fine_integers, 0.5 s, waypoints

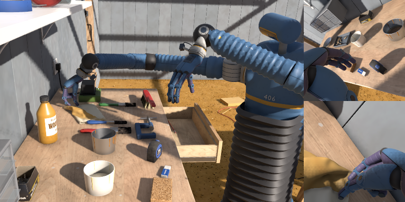R 779 -778 189, -1 0 -100, 86 -51 -1, 11, tips 16 22 145, 15 62 143, 6 33 80, -9 31 69. L 741 -139 386, 0 0 -100, -100 0 0, 116, tips 15 27 139, 23 -111 142, 6 -111 142, -10 -112 137. Camera 1622 431 742, -73 -59 -35, -64 77 3
77931,-77790,18870,-27254,-15443,120,1060,1630,2210,14497,1522,6194,14257,629,3348,8002,-876,3145,6902,74079,-13852,38629,22221,-22204,-40,11620,1519,2680,13882,2302,-11087,14218,602,-11088,14208,-1048,-11158,13743

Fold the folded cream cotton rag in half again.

77512,-78038,18743,-25839,-17286,273,1729,1473,1630,14408,1491,6657,14235,611,3476,8137,-877,3106,7014,74090,-13851,38619,22219,-22205,-42,11620,1519,2680,13883,2302,-11087,14218,602,-11089,14208,-1048,-11158,13743
